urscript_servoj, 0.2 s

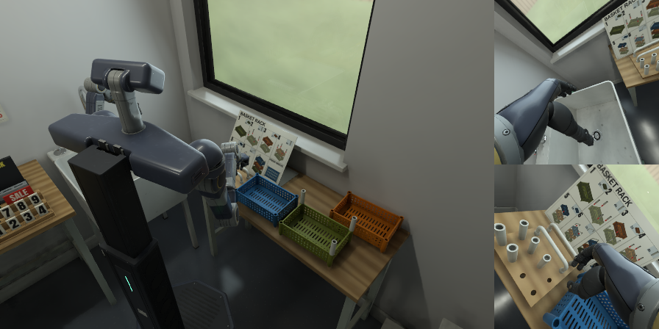R joints -9 23 -17 86 -4 -73 17, 541 -41 133, 0 0 -100, 99 15 0, 31, tips 15 24 124, 24 70 125, 6 70 125, -10 40 66, -22 39 59. L joints 75 58 -26 107 61 -115 -5, 380 444 400, 0 0 -100, -100 0 0, 96, tips 15 12 123, 21 -106 124, 4 -106 125, -13 -107 122, -28 -104 102. Torso joints 650. Base. Camera -513 -695 1138, 68 39 -62, 48 -88 -3
servoj([-0.1550, 0.4084, -0.2900, 1.5043, -0.0710, -1.2794, 0.3045]) # right
rq_move(174) # right
set_thumb([0.015, 0.024, 0.124]) # right
set_index([0.024, 0.070, 0.125]) # right
set_middle([0.006, 0.070, 0.125]) # right
set_ring([-0.010, 0.040, 0.066]) # right
set_little([-0.022, 0.039, 0.059]) # right
servoj([1.3158, 1.0198, -0.4624, 1.8701, 1.0617, -2.0134, -0.0911]) # left
rq_move(0) # left
set_thumb([0.015, 0.012, 0.123]) # left
set_index([0.021, -0.106, 0.124]) # left
set_middle([0.004, -0.106, 0.125]) # left
set_ring([-0.013, -0.107, 0.122]) # left
set_little([-0.028, -0.104, 0.102]) # left
set_torso([0.650])
set_base([0.000, 0.000, 0.0000])

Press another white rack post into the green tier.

servoj([-0.2232, 0.4530, -0.3240, 1.4024, -0.0523, -1.2096, 0.3160]) # right
rq_move(175) # right
set_thumb([0.014, 0.025, 0.124]) # right
set_little([-0.021, 0.039, 0.059]) # right
servoj([1.3159, 1.0200, -0.4618, 1.8708, 1.0625, -2.0141, -0.0904]) # left
set_base([0.000, 0.000, 0.0001])
